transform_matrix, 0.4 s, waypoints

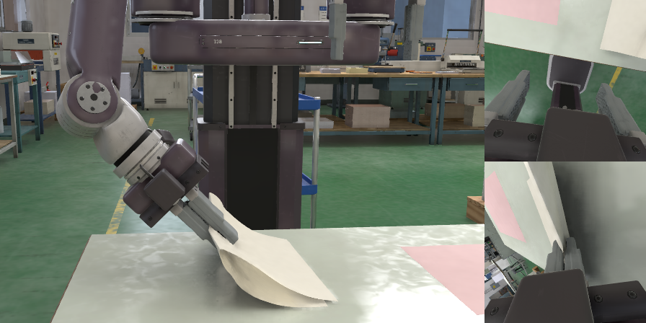R 517 -114 846, 5 70 -71, -4 -71 -70, 6. L 401 103 1069, 0 0 -100, 0 -100 0, 94. Camera 1182 -167 1073, -97 11 -20, 11 99 1
right matrix: 0.998 -0.041 0.046 0.517 -0.062 -0.710 0.701 -0.114 0.004 -0.703 -0.711 0.846; gripper: 0.006
left matrix: 1.000 -0.001 -0.002 0.401 -0.001 -1.000 0.001 0.103 -0.002 -0.001 -1.000 1.069; gripper: 0.094

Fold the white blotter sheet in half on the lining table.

right matrix: 0.998 -0.041 0.046 0.516 -0.062 -0.711 0.701 -0.114 0.004 -0.702 -0.712 0.846; gripper: 0.038
left matrix: 1.000 -0.001 -0.001 0.401 -0.001 -1.000 0.000 0.103 -0.001 0.000 -1.000 1.069
